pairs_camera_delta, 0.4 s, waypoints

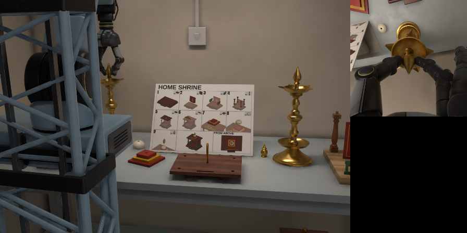R -288 -200 1612, 2 97 24, -90 -9 43, 24, tips 0 -25 175, 30 103 173, 0 22 178, -30 95 176. Camera 521, -2 -97 -25

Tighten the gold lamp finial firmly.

position x=+1 y=+0 z=+0 rotation rx=+0.7 ry=+34.7 rz=+8.7 grip=-14 thumb thumb_x=+0 thumb_y=+7 thumb_z=-2 index index_x=+0 index_y=+0 index_z=+0 middle middle_x=+0 middle_y=-14 middle_z=-4 ring ring_x=+0 ring_y=+0 ring_z=+0
